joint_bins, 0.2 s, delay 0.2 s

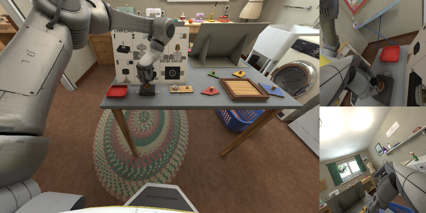R joints 6 54 86 119 -100 90 -126, 335 -562 1106, 86 44 -26, 51 -76 40, 71, tips 9 -10 133, 17 108 136, 7 47 80, -11 44 71. L joints 112 33 -112 60 -52 113 -1, 607 110 877, 0 0 -100, 77 -63 0, 11, tips 15 -31 134, 17 -69 135, 7 -48 68, -11 -46 60. Torso joints 480. Base. Head 5 46. Camera 135 3 1179, 69 6 -72, 8 -100 0

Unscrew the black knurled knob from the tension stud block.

128 128 128 128 128 128 128 176 128 128 128 128 128 128 128 128 128 128 128 128 122 143 128 136 161 102 199 0 128 128 127 128 128 128 128 128 128 128 128 128 128 128 128 128 128 128
